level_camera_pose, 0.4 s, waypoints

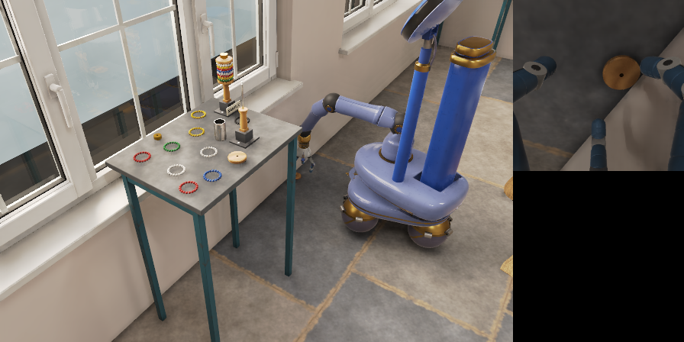R 239 1516 2051, 1 100 0, -80 1 60, 92, tips 0 -54 146, 46 27 146, -47 27 147. Base. Camera 1609, -1 60 80, 100 2 0
R560879763501600500420501560092t500500500i500500500m500500500 B500500500

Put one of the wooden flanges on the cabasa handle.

R557885765500600500420500560084t500503500i496498500m504498500
